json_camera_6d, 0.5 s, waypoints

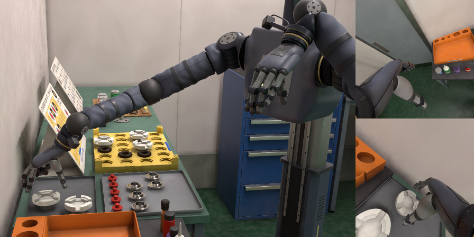R -414 213 1453, -3 96 28, -96 4 -27, 96, tips 15 -9 124, 24 102 126, 6 102 125, -10 40 66, -21 39 60. L 200 -34 1033, -3 96 28, 76 -16 63, 96, tips 15 12 123, 21 -106 124, 4 -106 125, -13 -107 122, -28 -104 102. Base. Camera 1524, 3 -96 -28
{"right": {"position": [-0.414, 0.213, 1.453], "rotation": [0.268, 0.281, -0.921, -0.963, 0.045, -0.266], "gripper": 0.096, "thumb": [0.015, -0.009, 0.124], "index": [0.024, 0.102, 0.126], "middle": [0.006, 0.102, 0.125], "ring": [-0.010, 0.040, 0.066], "little": [-0.021, 0.039, 0.060]}, "left": {"position": [0.200, -0.034, 1.033], "rotation": [-0.649, -0.235, 0.724, 0.760, -0.157, 0.631], "gripper": 0.096, "thumb": [0.015, 0.012, 0.123], "index": [0.021, -0.106, 0.124], "middle": [0.004, -0.106, 0.125], "ring": [-0.013, -0.107, 0.122], "little": [-0.028, -0.104, 0.102]}, "base": [0.000, 0.000, 0.000]}

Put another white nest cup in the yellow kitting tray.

{"right": {"position": [-0.416, 0.240, 1.461], "rotation": [0.267, 0.282, -0.921, -0.963, 0.043, -0.266], "gripper": 0.089, "thumb": [0.015, -0.003, 0.125], "index": [0.024, 0.101, 0.126], "middle": [0.006, 0.098, 0.125], "ring": [-0.010, 0.040, 0.066], "little": [-0.021, 0.039, 0.060]}, "left": {"position": [0.200, -0.033, 1.033], "rotation": [-0.649, -0.235, 0.723, 0.760, -0.158, 0.631], "gripper": 0.096, "thumb": [0.015, 0.012, 0.123], "index": [0.021, -0.106, 0.124], "middle": [0.004, -0.106, 0.125], "ring": [-0.013, -0.107, 0.122], "little": [-0.028, -0.104, 0.102]}, "base": [0.000, 0.000, 0.000]}
